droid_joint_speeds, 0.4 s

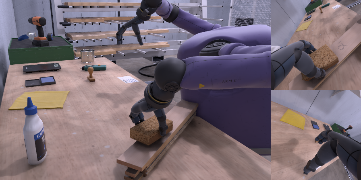R joints 123 4 -79 95 -103 101 -92, 478 52 234, 0 0 -100, 100 0 0, 83, tips 17 -11 104, 26 92 107, 7 92 107. L joints 86 137 -80 123 129 -63 -38, 227 504 80, -12 -18 -98, -94 34 5, 57, tips 17 -4 105, 26 -77 106, 7 -77 106. Torso joints 251. Camera 45 1075 389, 35 -88 -32, -93 -37 0

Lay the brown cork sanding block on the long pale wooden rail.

[0.00, 0.00, 0.00, 0.00, 0.00, 0.00, 0.00, 0.00, 0.000, 0.000, 0.000, 0.000, 0.000, 0.000, 0.000, 0.000, 0.000, -0.04, 0.17, -0.02, 0.09, -0.04, 0.16, 0.23, 0.49, 0.000, 0.000, 0.000, 0.000, 0.000, 0.000, 0.000, 0.000, 0.000, 0.000]
